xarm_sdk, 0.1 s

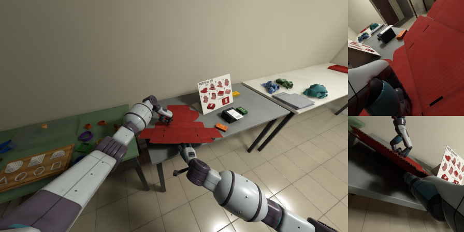R 520 -85 802, 17 0 -98, 98 -1 17, 34, tips 72 128 92, 37 174 124, 7 190 125. L 843 55 806, -1 0 -100, -16 99 0, 0, tips 30 -54 100, 25 -63 154, 8 -54 93. Base. Head 0 42. Camera 156 0 1516, 74 0 -67, 0 -100 0
right.set_servo_cartesian([520.3, -85.1, 801.6, 170.0, -0.1, 89.4])
right.set_gripper_position(241)
right.move_thumb(72.2, 127.9, 91.7)
right.move_index(37.5, 173.7, 124.1)
right.move_middle(6.7, 190.4, 125.3)
left.set_servo_cartesian([842.9, 54.9, 806.0, 179.8, -0.6, -170.8])
left.set_gripper_position(0)
left.move_thumb(30.1, -54.3, 99.9)
left.move_index(25.3, -62.6, 154.5)
left.move_middle(8.1, -54.1, 92.9)
base.move(0.0, 0.0, 0.0)
head.move(-0.1, 42.1)

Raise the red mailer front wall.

right.set_servo_cartesian([529.0, -82.4, 809.1, 169.9, 0.0, 89.4])
right.set_gripper_position(246)
right.move_thumb(72.1, 127.9, 91.6)
right.move_index(38.0, 177.3, 119.5)
right.move_middle(6.9, 191.6, 123.6)
left.set_servo_cartesian([842.9, 55.6, 801.2, 179.7, -0.6, -170.7])
left.move_thumb(30.2, -54.6, 99.6)
left.move_index(24.9, -66.2, 155.2)
left.move_middle(8.0, -54.1, 92.8)
base.move(0.1, 0.0, 0.0)
